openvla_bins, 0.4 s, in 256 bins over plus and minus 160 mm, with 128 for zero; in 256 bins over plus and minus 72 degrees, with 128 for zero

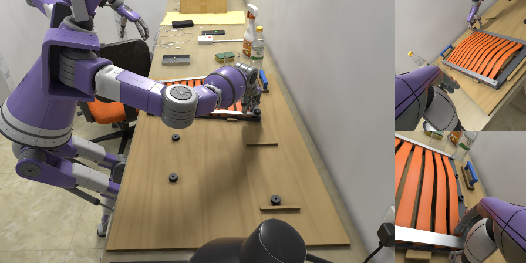R 194 -82 1174, 1 82 58, 51 -50 70, 31, tips 15 24 124, 24 70 125, 6 70 125, -10 40 66. L -297 -442 1409, 3 79 61, -96 -15 24, 96, tips 15 12 123, 21 -106 124, 4 -106 125, -13 -107 122. Base. Camera 1479, -3 -79 -61

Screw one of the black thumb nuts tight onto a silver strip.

157 128 126 132 117 117 82 128 128 128 128 128 128 127 127 128 128 128 128 128 128 128 128 128 128 255 128 128 128 128 128 128 128 128 128 128 128 128 128 128 128
